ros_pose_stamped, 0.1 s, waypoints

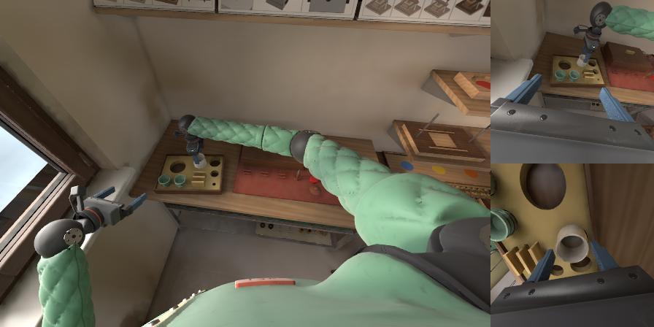R 818 75 90, 0 0 -100, 97 -24 0, 69. L 532 297 286, 78 -37 -50, -43 -90 0, 110. Base. Head -13 52. Camera 134 -14 866, 59 -14 -79, -22 -97 0
right_pose: {position: {x: 0.8177, y: 0.0748, z: 0.0896}, orientation: {x: 0.788, y: 0.616, z: 0.000, w: 0.000}}
right_gripper: {position: 0.0688}
left_pose: {position: {x: 0.5318, y: 0.2969, z: 0.2860}, orientation: {x: 0.845, y: -0.193, z: 0.485, w: 0.111}}
left_gripper: {position: 0.1100}
base: {forward: 0.0000, left: 0.0000, turn_left: 0.000}
head: {pan: -0.226, tilt: 0.909}

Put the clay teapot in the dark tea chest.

right_pose: {position: {x: 0.8165, y: 0.0589, z: 0.1368}, orientation: {x: 0.788, y: 0.616, z: 0.000, w: 0.001}}
left_pose: {position: {x: 0.5319, y: 0.2968, z: 0.2859}, orientation: {x: 0.846, y: -0.192, z: 0.485, w: 0.110}}
base: {forward: 0.0000, left: 0.0001, turn_left: 0.001}
head: {pan: -0.224, tilt: 0.908}
